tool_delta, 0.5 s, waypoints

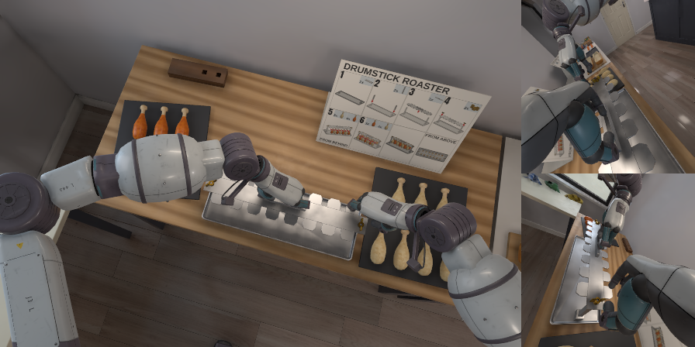R 286 1019 173, 0 100 0, -78 0 63, 22, tips 24 36 133, 21 103 154, 9 55 92. L 62 1039 225, 3 100 -1, -96 3 27, 23, tips 24 -28 133, 25 -89 135, 9 -54 93. Base. Camera 1216, 0 96 28, 100 0 0

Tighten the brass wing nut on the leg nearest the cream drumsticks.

R504502507500500500493t500500500i503485481m500500501 L499503517497500500504t501501500i498494505m500500500 B500500500
